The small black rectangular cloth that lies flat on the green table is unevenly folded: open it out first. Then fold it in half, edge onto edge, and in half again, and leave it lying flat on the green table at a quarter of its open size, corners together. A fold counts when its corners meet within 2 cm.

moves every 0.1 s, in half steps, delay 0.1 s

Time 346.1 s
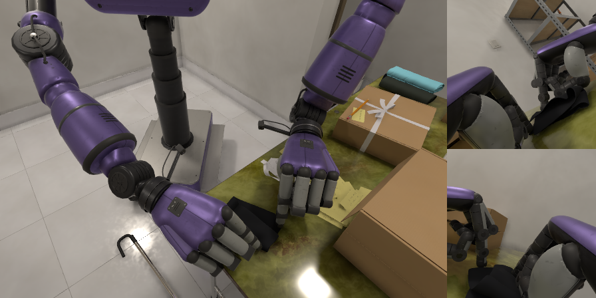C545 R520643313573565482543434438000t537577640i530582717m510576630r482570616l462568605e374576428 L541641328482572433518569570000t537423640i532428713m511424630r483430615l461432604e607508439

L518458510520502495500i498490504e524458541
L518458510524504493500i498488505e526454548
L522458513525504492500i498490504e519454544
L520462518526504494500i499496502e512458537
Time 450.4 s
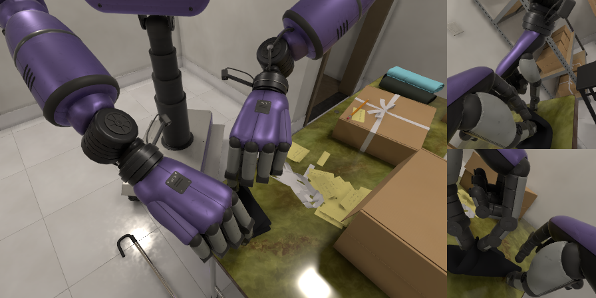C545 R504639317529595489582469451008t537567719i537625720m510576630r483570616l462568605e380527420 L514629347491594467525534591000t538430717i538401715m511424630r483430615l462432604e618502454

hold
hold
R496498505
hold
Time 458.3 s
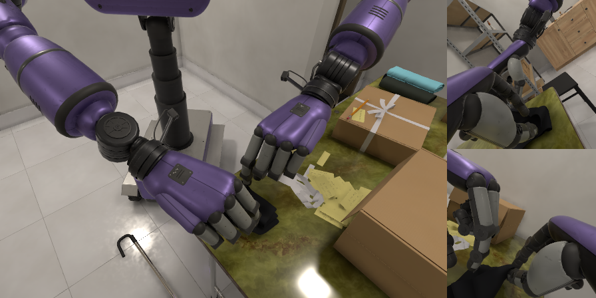C545 R514633323551586492568454443000t538573716i538600719m510576630r483570616l462568605e365540417 L527631355474592472564538567005t537435719i537383719m511424630r483430615l462432604e637525485

L532494476505502497500e487496461
L538490470503502498500e485498462
L538490470502502496500e486496460
L530492480e484494461
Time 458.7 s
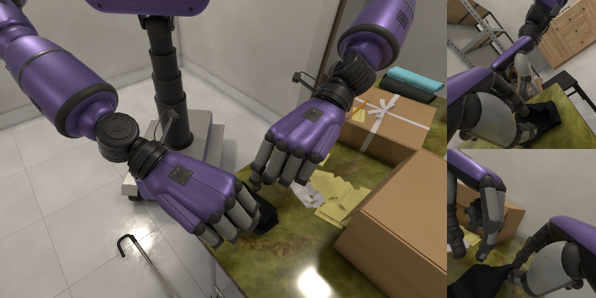C545 R514633323551586492568454443000t538573716i538601719m510576630r483570616l462568605e366540417 L533629349474593475566536566005t537435719i537383719m511424630r483430615l462432604e636525484

L520492486501498497500e485490462
L512494493e486492464
Le486490469
L500498504499500498500
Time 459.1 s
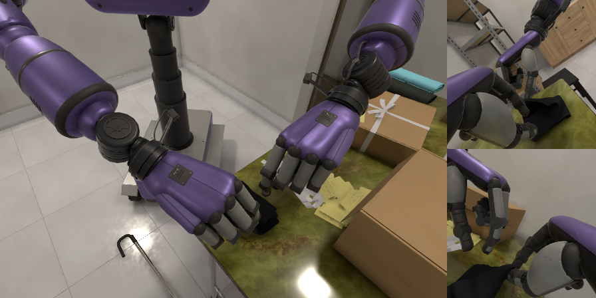C545 R514633323551586492568454443000t538573716i538600719m510576630r483570616l462568605e366540417 L538628345475594476566535566005t537435719i537383719m511424630r483430615l462432604e636524482

hold
hold
hold
hold
hold
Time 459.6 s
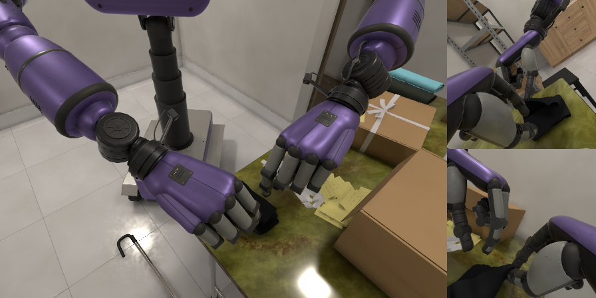C545 R514633323551586492568454443000t538573716i538600719m510576630r483570616l462568605e366540417 L538628345476594476567534566005t537435719i537383719m511424630r483430615l462432604e635523482

R499502503 L501502502500496500500
R499502503 L504510502500490500500
R501504502 L505516501497486499500
R503504501 L505518501497484499500
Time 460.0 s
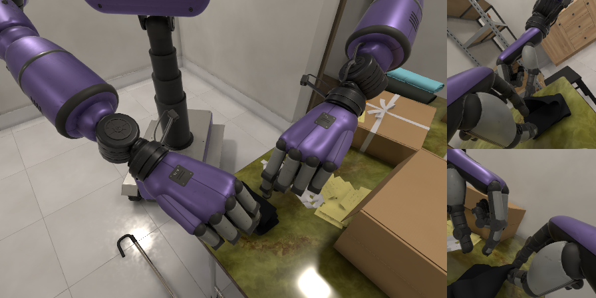C545 R515633323551586492568454443000t538573716i538600719m510576630r483570616l462568605e366541417 L539631345476594475563535569005t537435719i537383719m511424630r483430615l462432604e635522481

R504504502 L506518503498482501500
R503506501 L505520501497484499500
R501506502 L504520500499488498500
R501504502 L503520501499492498500
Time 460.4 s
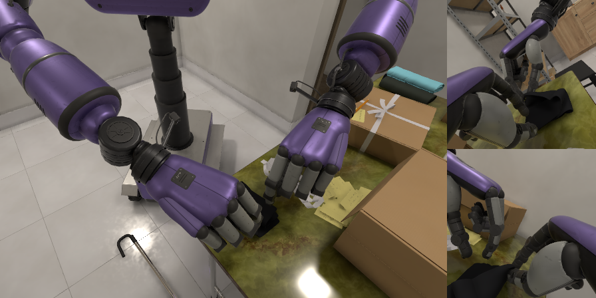C545 R516635322551586493568454443000t538573716i538600719m510576630r483570616l462568605e368542418 L540636344479593470553537576005t537435719i537383719m511424630r483430615l462432604e634517479

R501504502 L502516499499492498500
R501504502 L502514499499494498500
R502504503 L500510500499496498500
R502504503 L501510502499496498500
